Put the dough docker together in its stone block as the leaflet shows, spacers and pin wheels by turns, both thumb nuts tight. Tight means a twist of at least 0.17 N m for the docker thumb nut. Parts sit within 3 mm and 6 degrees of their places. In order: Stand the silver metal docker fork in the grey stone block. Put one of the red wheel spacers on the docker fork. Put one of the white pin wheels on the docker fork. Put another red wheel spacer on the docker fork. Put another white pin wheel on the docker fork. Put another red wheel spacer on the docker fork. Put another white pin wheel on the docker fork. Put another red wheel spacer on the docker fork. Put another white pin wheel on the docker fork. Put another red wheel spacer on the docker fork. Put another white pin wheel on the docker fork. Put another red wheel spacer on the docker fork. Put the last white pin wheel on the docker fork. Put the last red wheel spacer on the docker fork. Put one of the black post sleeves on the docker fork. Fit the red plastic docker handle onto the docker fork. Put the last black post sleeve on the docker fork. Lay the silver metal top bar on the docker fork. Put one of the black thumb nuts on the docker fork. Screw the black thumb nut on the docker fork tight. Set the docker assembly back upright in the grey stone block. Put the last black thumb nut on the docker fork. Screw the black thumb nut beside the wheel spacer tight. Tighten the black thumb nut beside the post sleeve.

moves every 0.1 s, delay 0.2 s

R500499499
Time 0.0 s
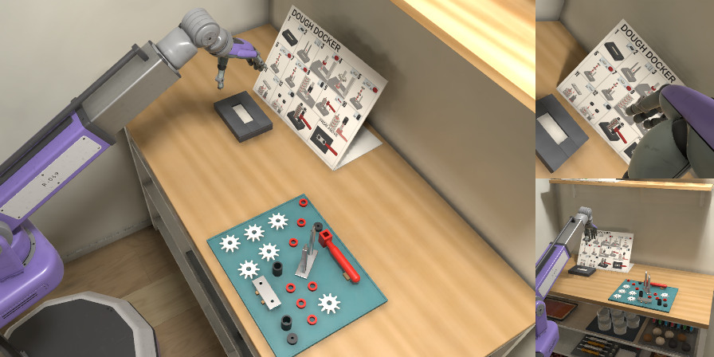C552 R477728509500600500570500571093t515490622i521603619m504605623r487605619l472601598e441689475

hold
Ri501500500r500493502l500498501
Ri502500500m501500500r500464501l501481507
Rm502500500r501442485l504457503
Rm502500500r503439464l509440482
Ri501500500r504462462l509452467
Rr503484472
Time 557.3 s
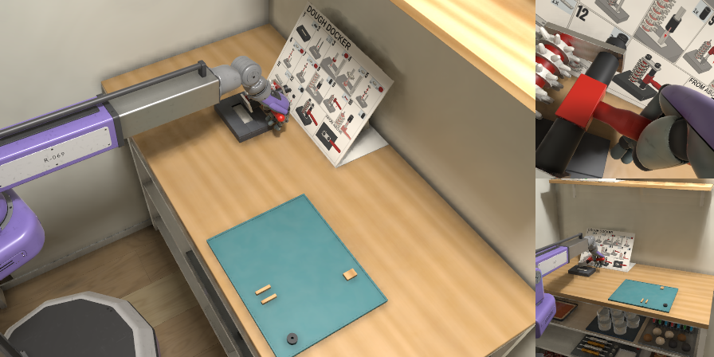C552 R499786525483599498596517524000t514567610i520539615m505543618r488557619l470557608e461729501

Rt506513491i499489495m502495498r500496499l502498500
Rt501488505i499503501m501505502r500501501l501500500
Rt501492503r500501500l500499500
Rt502486506m500506503r500502501l500499500
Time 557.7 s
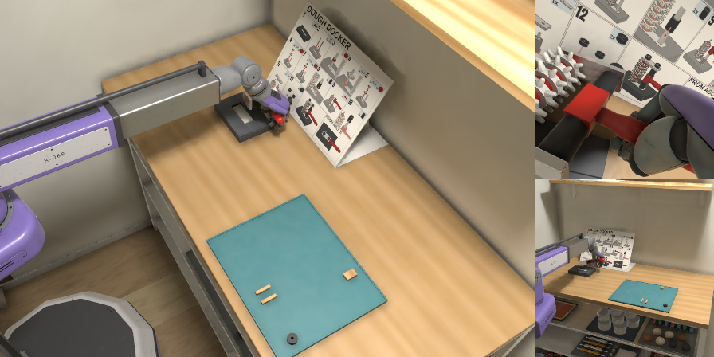C552 R499786525483598498596517524000t514554618i522548619m504546621r487557619l472556607e461729501

Rt502494503i499502501r501500500l500499500
Rt503508497i498494498m501499500r500498500l500499500
Rt502513494i498491497r500498499
Rt503523487i498483493m501495497r500497499l500498500
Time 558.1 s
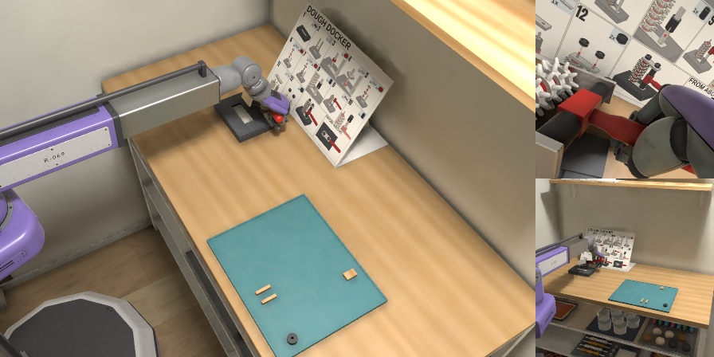C552 R499786525483598498596517524000t515546621i522553621m504549622r488558620l473556607e461729501

Rt503520488r500497499
Rt507530477i498478488m501489495r501496498l500497499
Rt508525482i499483491m501492497
Rt506512493i500493496m500497499r500499500l501499500
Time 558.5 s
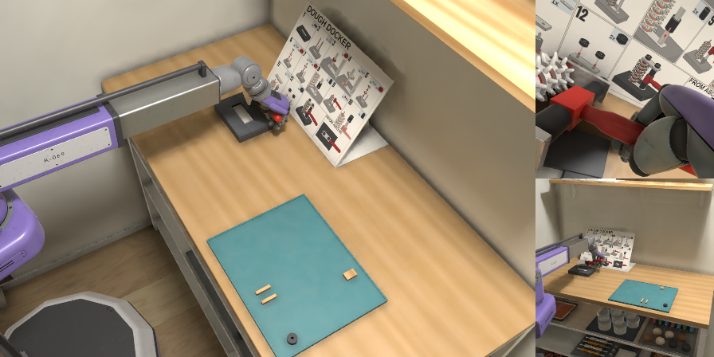C552 R499786525483598498596517524000t513557616i520547618m505544620r488554618l473554607e461729501

Rt504500502i500498499r500502501l502504501
Rt503496505i500501501
Rt503494505i500506503m500502501l502500500
Rt502493506i500508505m500503503l501500500
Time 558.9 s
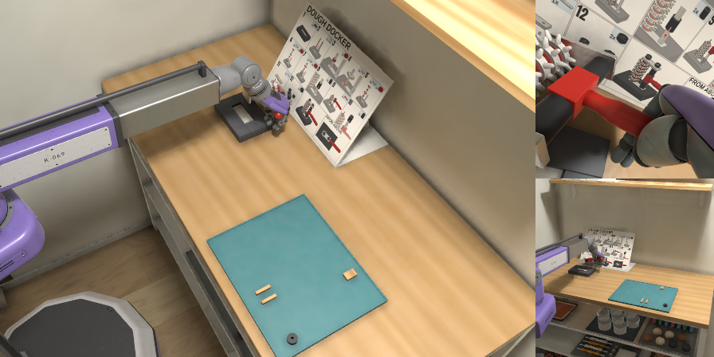C552 R499786525483599498596517524000t515573606i520533611m505538618r488552618l471554607e461729501

Rt503497503i500504502m500502502
Rt501474514i502517508m499512505r499504501
Rm499509504
Rt506508494i499495497m501498498r500498499l501498500
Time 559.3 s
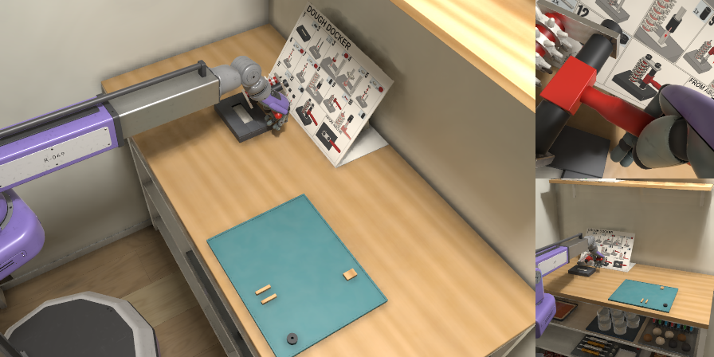C552 R499786525483599498596517524000t514569609i519534612m505540619r488553618l471556607e461729501

Rt501487505i498503501m501505502r500502501l501500500
hold
Rt507526480i498483491m499491496r500497499l501498500
Rt506521486i498486493m500494498r501496499l500499500
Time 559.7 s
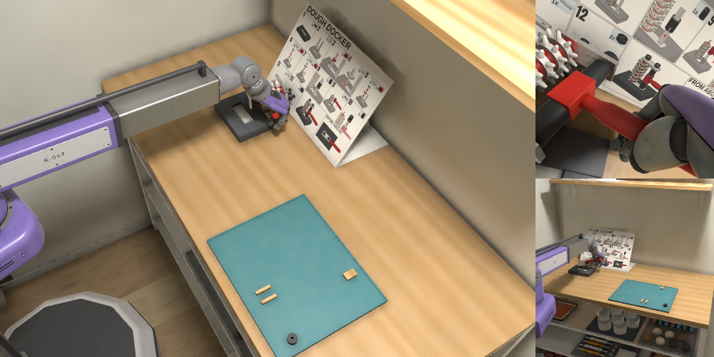C552 R499786525483599498596517524000t515557617i521547618m506545620r488555618l472555607e461729501

Rt505513493i499491496m500496499r500498499
Rt504506497i499495498m500499500
Rl500499500
Rt505509495i500493497m500498499
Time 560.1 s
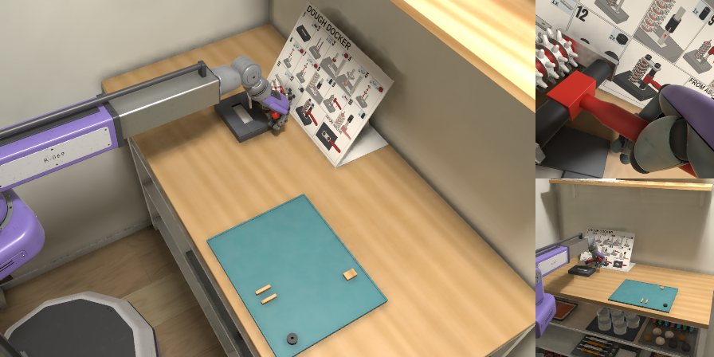C552 R499786525483599498596517524000t513558616i520546618m504543621r488554618l473554607e461729501

Rt506512493i500491496m500496498
Rl500499500
Rt504507496i498495497m501499499r500501501
Rt506509495i500492496m501498499
Rt507513492i500490495m501497498r501499500l500499500
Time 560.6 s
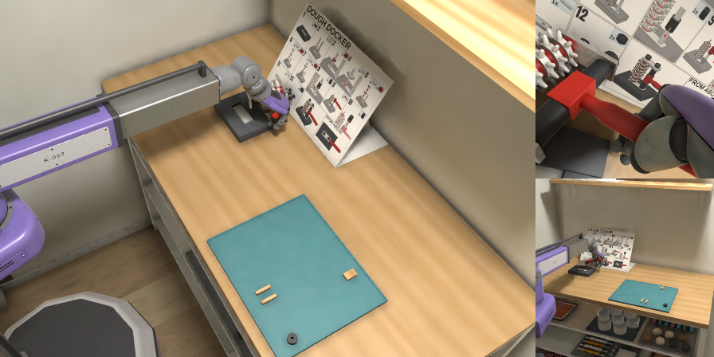C552 R499786525483599498596517524000t513559616i520546618m504542620r487554618l472553607e461729501

Rt505507496i500494497m500498499
Rt505506497i501496498r500499500
Rl500499500
hold
Rr500499500
Rl501499500
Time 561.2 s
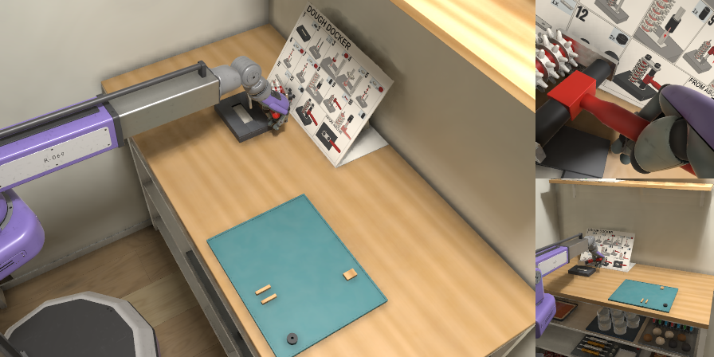C552 R499786525483599498596517524000t514558616i521545617m504543620r488554619l472552607e461729501

hold
Rr500499500
hold
hold
Rr500499500
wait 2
Rr501491495l502500500
Rr502484491l504498499
Rr503485491l503497499
Rr502486490
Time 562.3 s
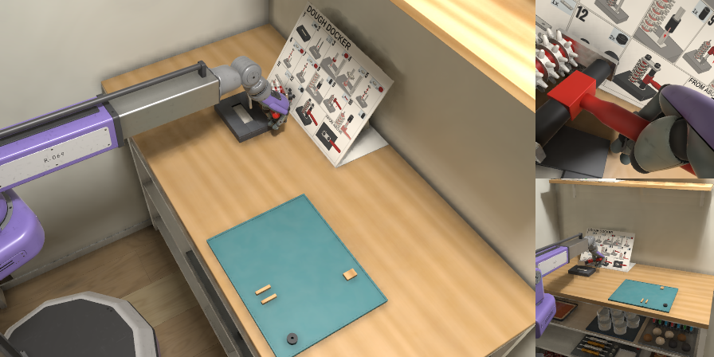C552 R499786525483599498596517524000t514558616i521545617m504543620r488550618l473551606e461729501

Rr501491492
Rr501494493
Rr500497495l501500500
Rr500497495
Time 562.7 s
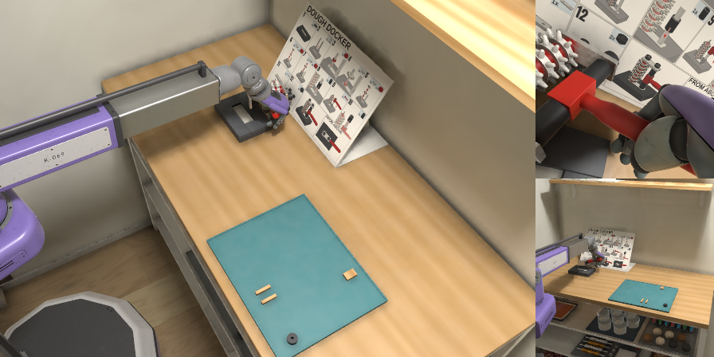C552 R499786525483599498596517524000t514558616i521545617m504543620r491531606l476548605e461729501

Rr500498495
Rr501498495
Rr501498495
Rr500498495
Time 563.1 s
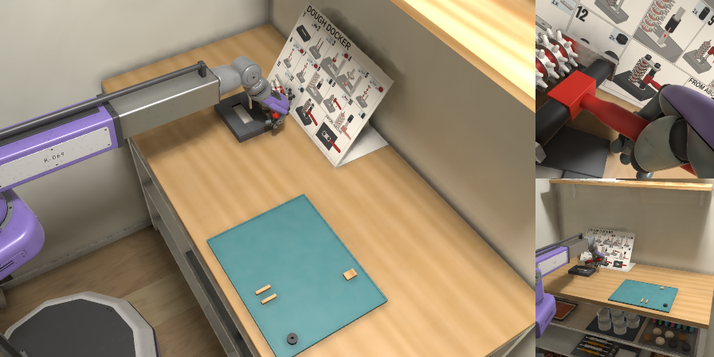C552 R499786525483599498596517524000t514558616i521545617m504543620r491527599l477548605e461729501

Rr500499495
Rr500499495
Rr500499495
Rr500499494
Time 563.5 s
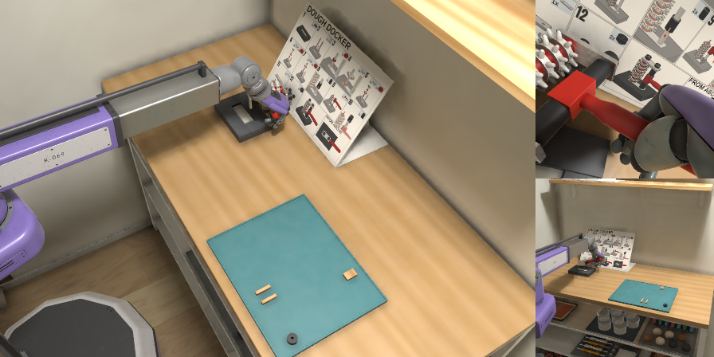C552 R499786525483599498596517524000t514558616i521545617m504543620r492525592l477548605e461729501

Rr500500495
Rr500500495
Rr500500495
Rr500500494
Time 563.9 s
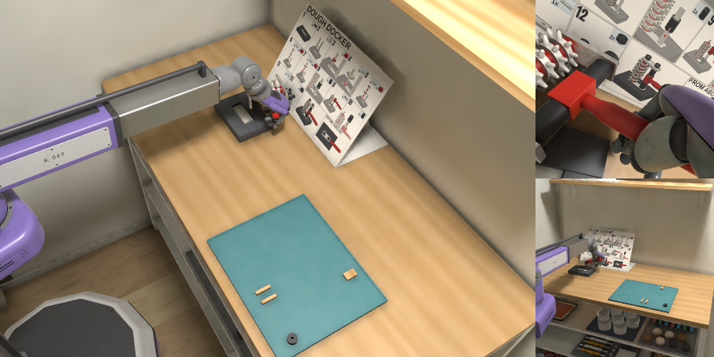C552 R499786525483599498596517524000t514558616i521545617m504543620r492524585l477548605e461729501

Rr500500494
Rr500501494
Rr500501495
Rr500501495
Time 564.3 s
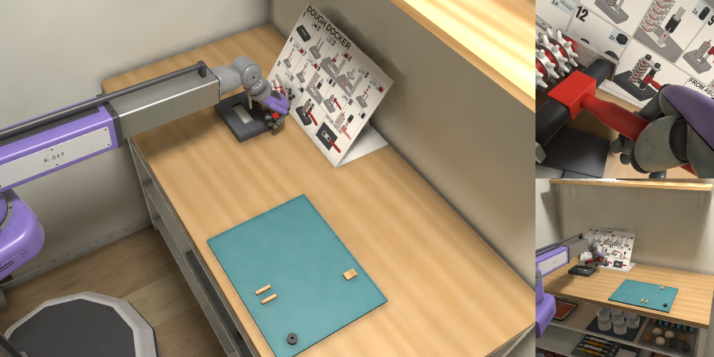C552 R499786525483599498596517524000t514558616i521545617m504543620r492524579l477548605e461729501

Ri499498499m500503501r500501494
Ri500504501m500502500r500501494
Ri501506501m501494495r500501494
Rt504506497i501504501m501493494r500502494
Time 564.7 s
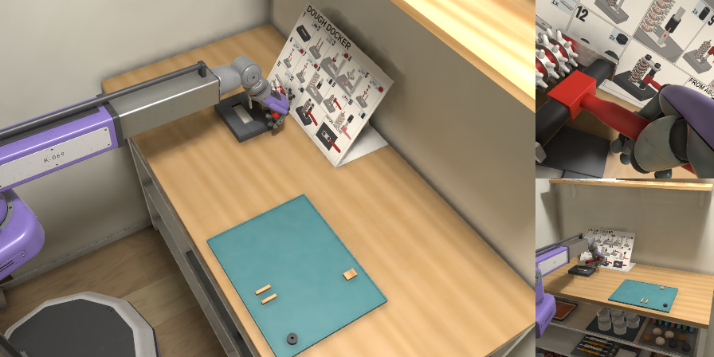C552 R499786525483599498596517524000t514559616i521545618m504543621r492525572l477548605e461729501

Ri500499499m501492494r500502494
Ri499497497m500493493r500502494
Ri499497498m500492493r500501494
R500498499500500500500i499497497m500492493r500500494
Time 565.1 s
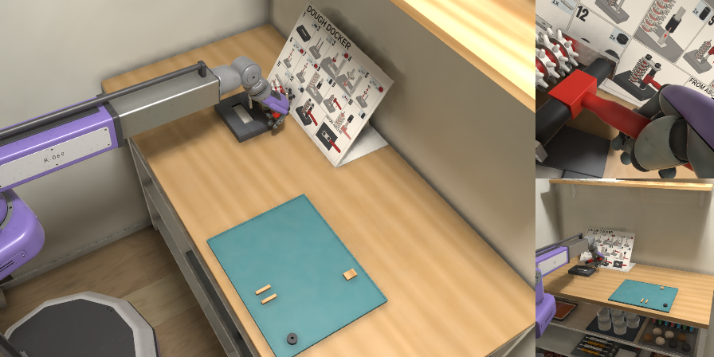C552 R499786525483599498596517524000t514560615i522548618m505542618r492527569l477548605e461729501

Ri499495496m500492492r500499495
Rr500498495
Ri500494495m500492492r500498496
Ri500494495m500491491r501498497
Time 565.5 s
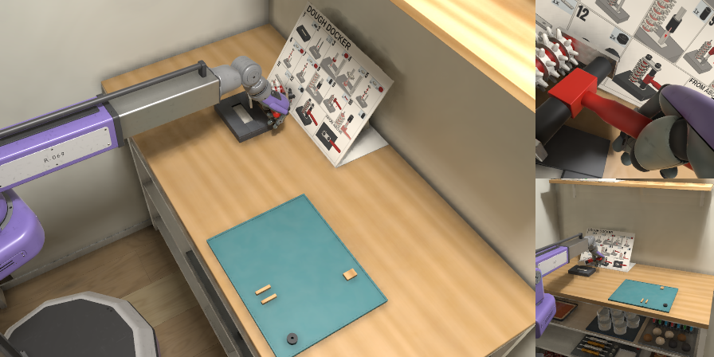C552 R499786525483598498596517524000t514560615i520546615m505540616r492527567l477548605e461729501

Ri500493495
Ri500493494m500491491r501500497
Ri499493494m500491491r500501497
Ri499493494m500492491r499502496
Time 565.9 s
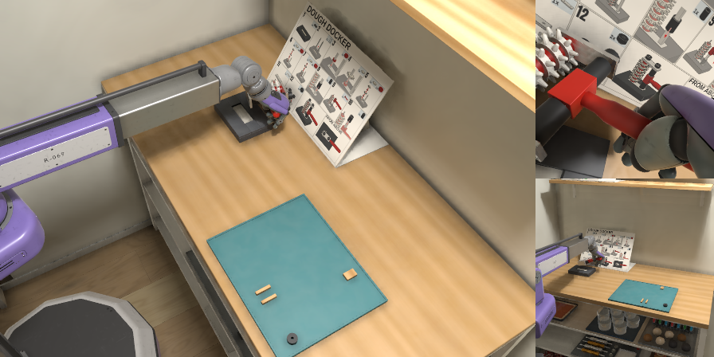C552 R499786525483599498596517524000t514561615i521544613m505539613r492525569l477548605e461729501

Ri499492493m500492491r498503496
Rm500492491
Ri499493493m500495492
Ri499493493m500495492r500500497
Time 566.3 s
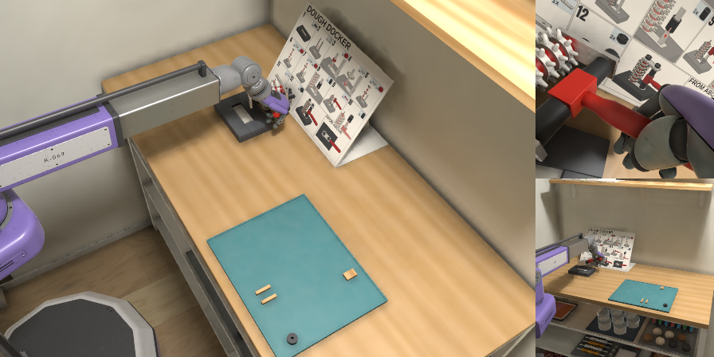C552 R499786525483599498596517524000t514561615i520542610m505534607r491527568l477548605e461729501

Ri499493493m500495492r502499497
Ri499493493m500495492r503497497
Ri499493493m500495492r503497497
Ri499492492m501496492r502497496
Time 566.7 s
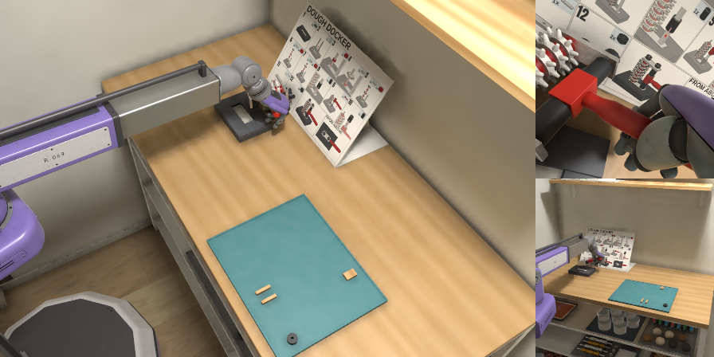C552 R499786525483598498596517524000t516562614i520540608m505532603r491527568l477548605e461729501

Rm501497492r501498496
Rr499499495
Ri499493492m500497492r497501495
Rt506509487m500497492r496502495l499503501
Rt506511485m500497492r497503497l500501500
Ri499492492m500497492r499503497l501500500
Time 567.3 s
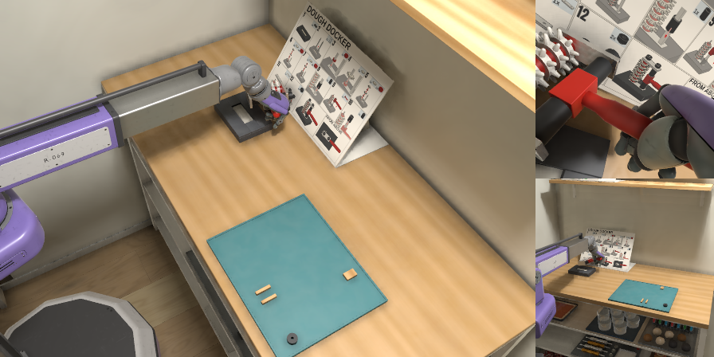C552 R499786525483599498595517524000t516563614i520540606m505530596r492525568l477548605e461729501

Rt505507489i499492491m500497491r501502497l502497499
Ri499493491r504501498l502496498
Ri499493491m501497491r505499498l501499499
Ri499493491r506498498l500500499
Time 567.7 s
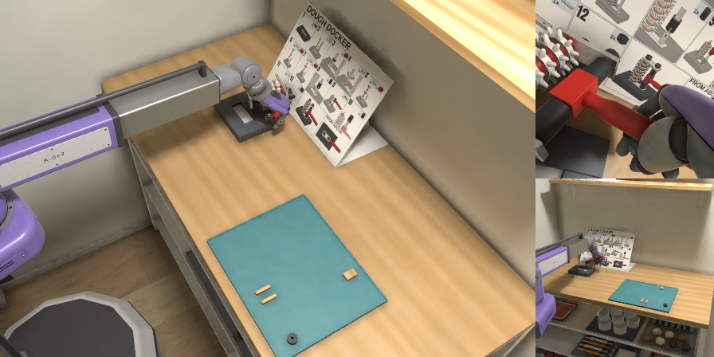C552 R499786525483598498596517524000t518567605i520538603m505529593r490528568l477548605e461729501

Ri499493491m501498492r504497498l501497498
Ri499493491m501498492r501497497l502494497
Rt505506493i499494491m501498491r496497497l503494496
Ri499494491r495499496l502496497
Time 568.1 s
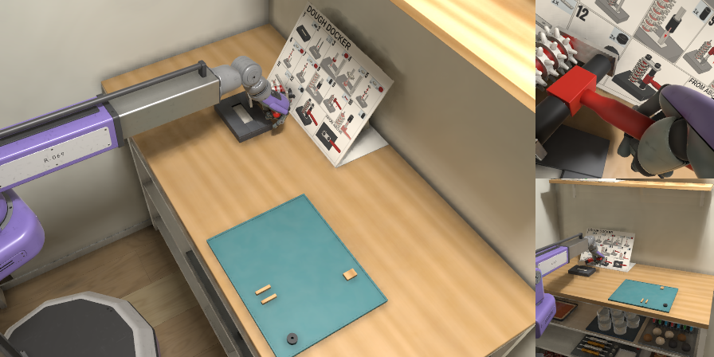C552 R499786525483598498596517524000t518567602i520537599m505529591r495526569l478545603e461729501

Rt505506492i499494491m501497491r495501496l501497497
Rt505505490i500494491m501497491r495503497l501497497
Rt505505489i500495491r497504499l501497497
Ri500495491r500504499l501497497
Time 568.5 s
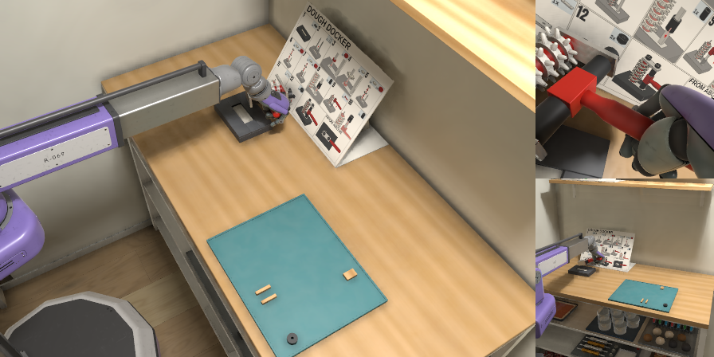C552 R499786525483599498596517524000t519568600i519535595m505530590r491524568l480539599e461729501

Ri499496491m501498491r504503500l501497497
Rr505500500l502498497
Rm500499492r505498500l502499497
Rm500499492r506496499l501499497
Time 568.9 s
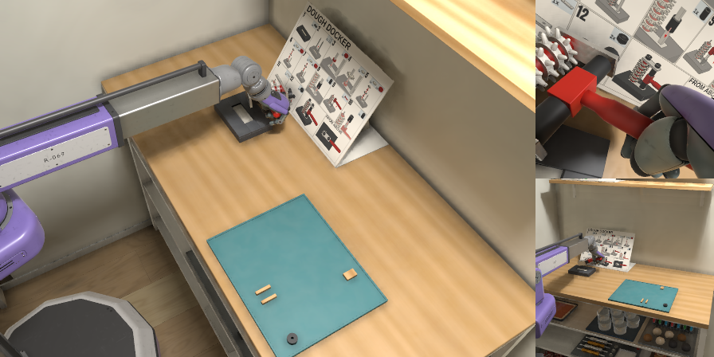C552 R499786525483598498596517524000t518569595i520534591m505529585r489528568l482535595e461729501

Rm500499492r505495497l501499497
Rm501499492r501495495l501499497
Rr496497494l501498496
Ri499496491r495500494l501498496
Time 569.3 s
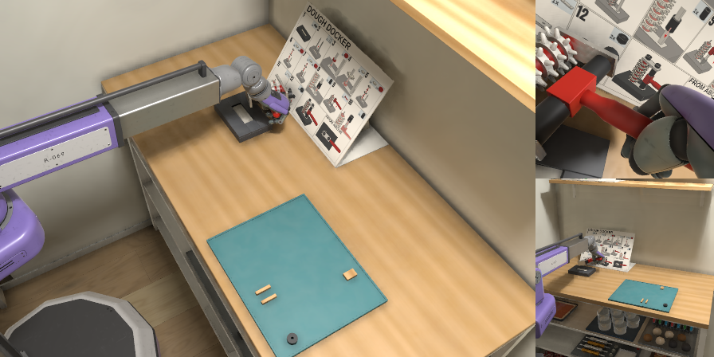C552 R499786525483598498596517524000t517569595i520534591m505530581r496525570l484533591e461729501

Rr494503498l501498496
Rr495505501l501499496
Rr496506503l501499496
Rr500506502l501499496
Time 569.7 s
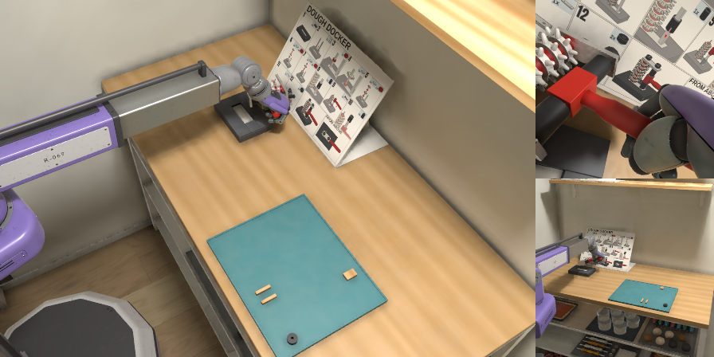C552 R499786525483599498596517524000t518569595i520534591m505530581r491524567l484531587e461729501

Rr503504501l502498495
Rr504499500l502498495
R498497499501500498500r505495498l501498495
R497496499501500495500r506495498l500499495
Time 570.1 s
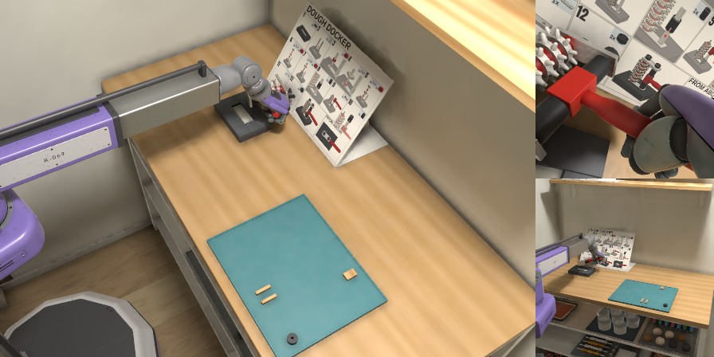C552 R499786525483598498596517524000t517569595i520534591m505530581r489530570l484530583e461729501

R496496499501500494500i499496491r505495497l500499496
R497496499501500495500r502495496l500500496
R497496499502500495500r497496495l500500496
R497496499502500494500r495499495l500500496
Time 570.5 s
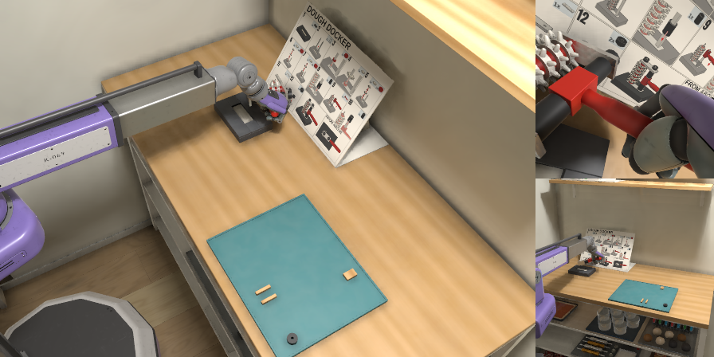C552 R499785525488599498596512524000t518570594i520534590m505530580r496525569l484528577e458730500

R497495499502501494500r494503497l500500495
R497495499502501495500i499497491r495505501l501500495
R498497499501500497500i499497492r499503502l502500495
Ri499498492r502501503l501501495
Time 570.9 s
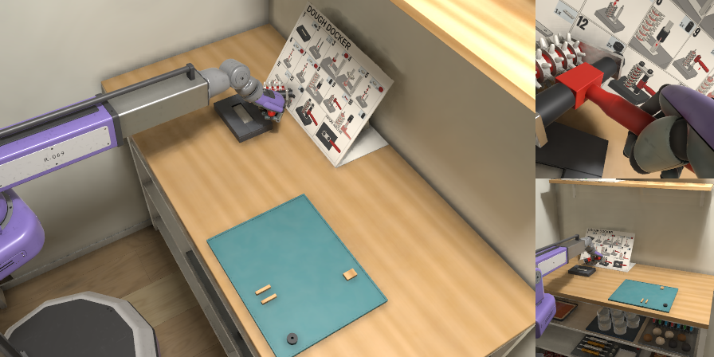C552 R498784524496600500597504524000t517570594i520533586m505530575r491523566l482528573e453730499

Ri499498492m501499500l502501495
Ri498499492l502501495
Ri498499492
Rt506503495
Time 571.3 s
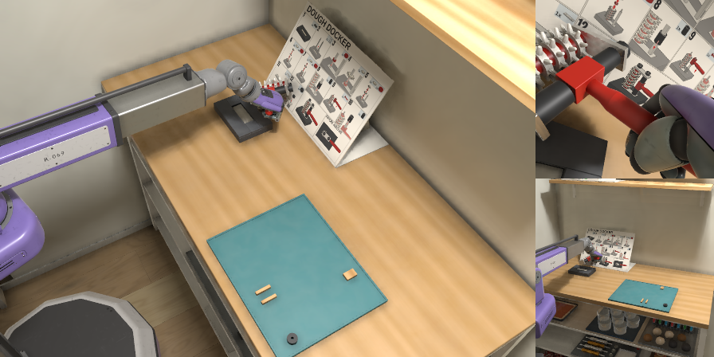C552 R498784524498600500597502524000t518570594i521532582m505529574r491526568l481528568e452731499

hold
Ri498499493
hold
hold
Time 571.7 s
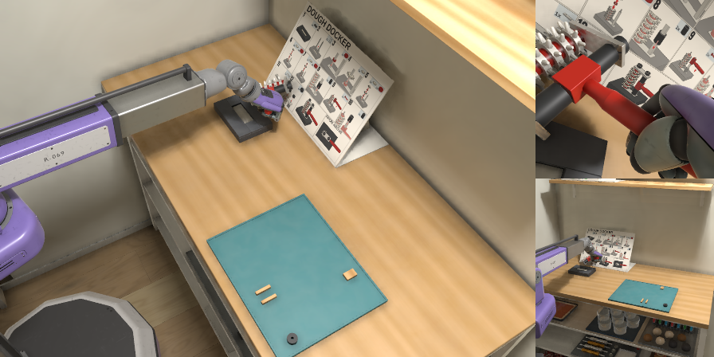C552 R498783524498600500597502524000t517571593i521532580m505529574r492526569l482529565e452730499

hold
hold
hold
hold
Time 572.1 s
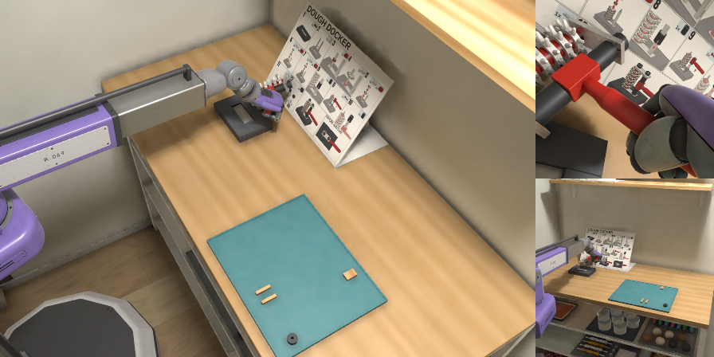C552 R498784524498600500597502524000t517571593i521532580m505529574r492526569l482529565e452730499

hold
hold
hold
hold
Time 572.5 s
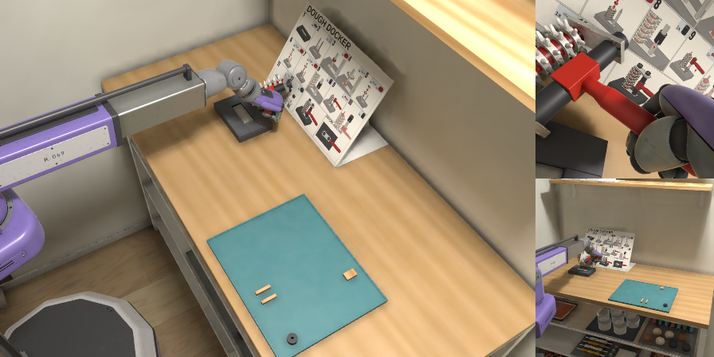C552 R498784525498600500597502524000t518571593i521532579m505529574r492527569l482529565e452730499

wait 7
R499497499502500500500
R499496500503500500500
R499495500504500500500
R500495500504500499500
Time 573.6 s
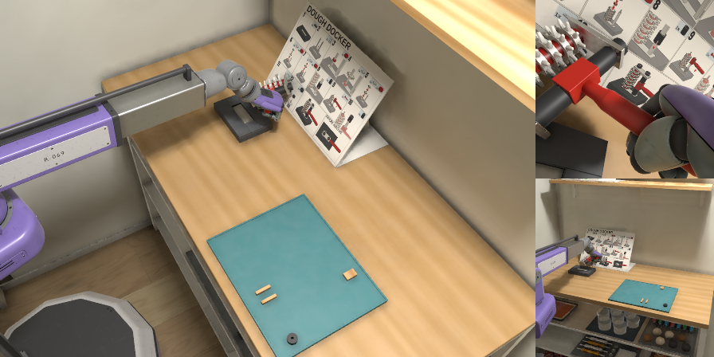C552 R498783525498600501597501524000t518571593i521532579m505529574r492526569l483529564e452730498

R500495499504500499500
R499495499504500500500
R499495500504500500500
R499495500504500500500
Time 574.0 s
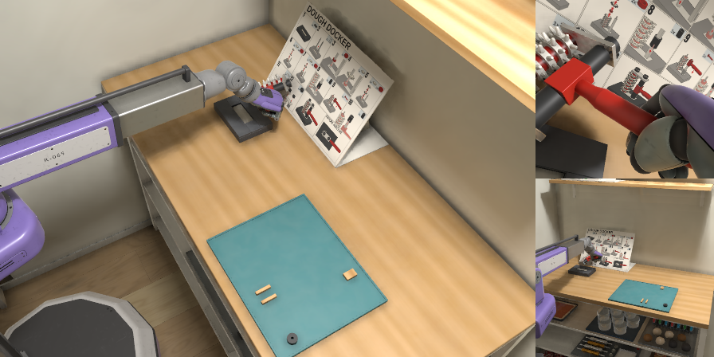C552 R498782525499600506597500524000t517571593i521532579m505529574r492526569l482529564e451730497

R498495500504500499500
R498496500504500499500
R499496501504500500500t506502495
R499496501504500500500
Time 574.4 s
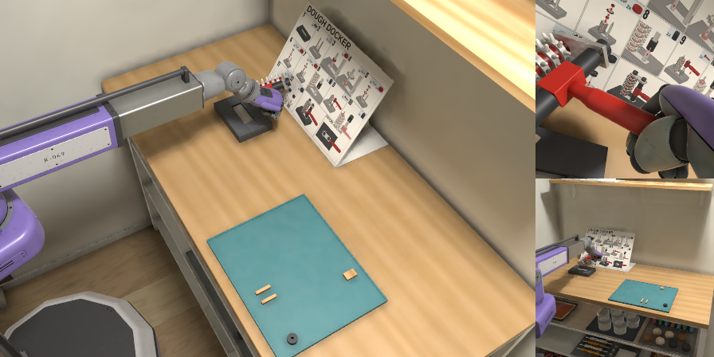C552 R497781526499599510597498524000t518571593i521532579m505529574r492526569l482529564e451729495

R499495500504500500500
R499495500504500500500
R499495500504500500500
R499495500504499499500
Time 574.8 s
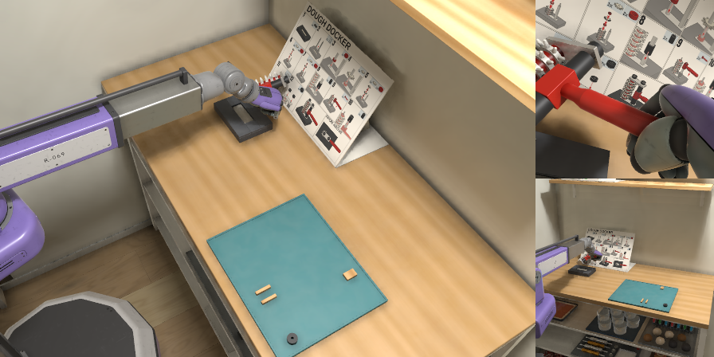C552 R497780526499599515597497524000t518571593i521532579m505529574r492526569l482529564e450729494

hold
R499498499501500500500
hold
hold
